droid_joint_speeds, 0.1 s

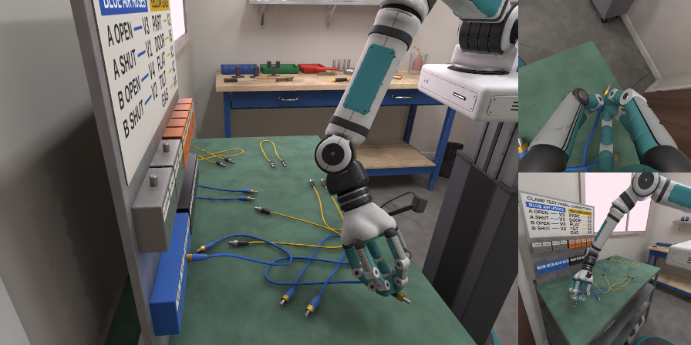R joints -39 63 87 65 47 -29, 409 502 81, -37 56 -74, 92 33 -21, 3, tips 0 -7 142, 8 -2 143, 4 6 142, -4 13 145, -10 -8 144. Torso joints 850. Base. Camera 641 941 520, 1 -90 -45, -100 -1 1

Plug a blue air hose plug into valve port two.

[0.01, 0.00, 0.00, 0.00, 0.00, -0.01, 0.91, 0.000, -0.010, 0.009, 0.000, 0.000, 0.000, 0.000, 0.000, 0.000, 0.000, 0.000, 0.000, 0.000, 0.000, 0.000, 0.000, 0.000, 0.000, 0.00]
